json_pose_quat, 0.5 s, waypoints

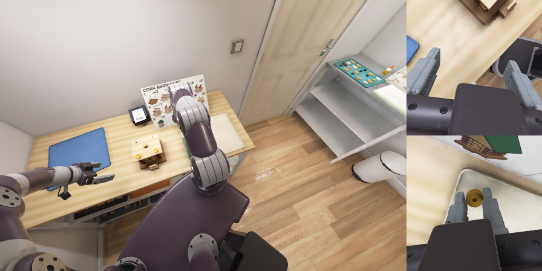R 475 -443 53, 0 -1 -100, 0 -100 1, 25. L 492 59 209, 2 -48 -88, -100 -4 0, 94. Base. Head -52 59. Camera -14 -58 891, 32 -41 -85, -79 -61 0
{"right": {"position": [0.475, -0.443, 0.053], "rotation": [0.003, 1.000, 0.002, 0.001], "gripper": 0.025}, "left": {"position": [0.492, 0.059, 0.209], "rotation": [0.171, 0.698, -0.673, 0.176], "gripper": 0.094}, "base": [0.000, 0.000, 0.000], "head": [-0.915, 1.021]}

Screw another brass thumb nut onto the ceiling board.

{"right": {"position": [0.500, -0.347, 0.118], "rotation": [0.000, 0.918, 0.396, 0.001], "gripper": 0.000}, "left": {"position": [0.491, 0.061, 0.209], "rotation": [0.171, 0.698, -0.673, 0.177]}}
